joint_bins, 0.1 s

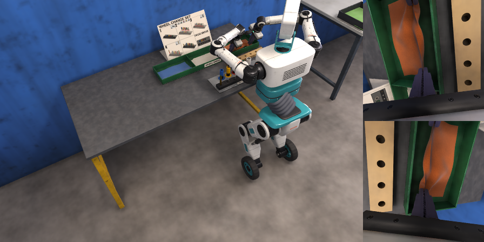R joints 101 33 -103 93 -101 71 -28, 590 -147 860, 39 1 -92, 92 2 39, 2. L joints 98 15 -98 83 -104 77 162, 586 39 859, 38 1 -92, -92 -2 -38, 3. Torso joints 259. Base. Camera -1051 1111 2264, 62 -22 -76, -42 -90 -8

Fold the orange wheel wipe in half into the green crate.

128 128 128 128 129 128 127 0 128 128 128 127 129 129 128 0 128 128 128 128
